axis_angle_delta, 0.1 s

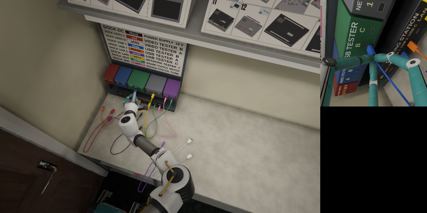R 788 24 156, 81 33 -49, -55 14 -82, 0, tips 0 -5 199, 5 3 201, -5 3 201. Base. Camera 300 -313 1097, 44 15 -88, 34 -94 1

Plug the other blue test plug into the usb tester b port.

position: 0.2 -0.2 0.1; rotation: -0.85 0.53 0.00 0.7; thumb: 0.0 0.4 -0.1; index: -1.0 -0.6 -0.4; middle: 1.0 -0.5 -0.4
